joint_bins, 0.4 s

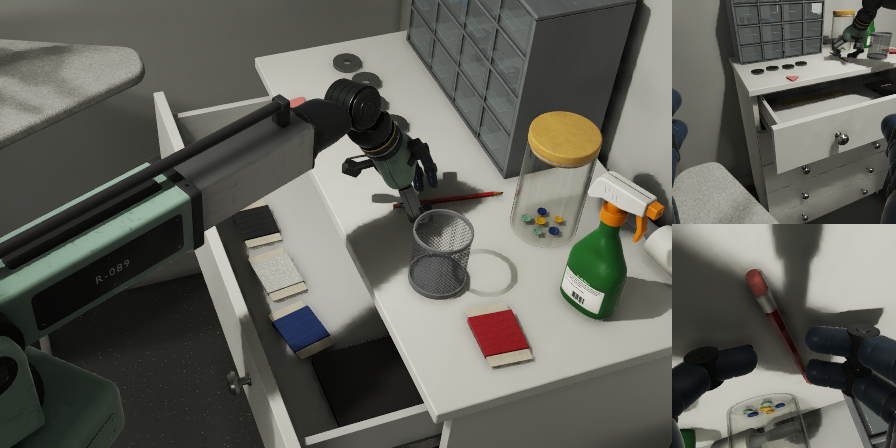R joints 21 88 168 -16 -60 -37, 690 -472 965, 37 -39 -84, 89 40 20, 28, tips 0 -25 131, 12 20 130, -12 20 131. L joints 35 84 176 85 -101 -12, 631 288 1110, 40 -91 -7, -92 -39 -10, 126, tips 0 75 145, 12 -74 147, -12 -74 147. Torso joints 680. Camera -382 -784 2002, 65 28 -70, 42 -90 3

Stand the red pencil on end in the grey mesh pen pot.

138 141 162 165 75 69 56 128 130 127 128 128 128 128 130 128 128 128 128 128 128 128 255 128 128 128 128 128 128 128 128 128 128
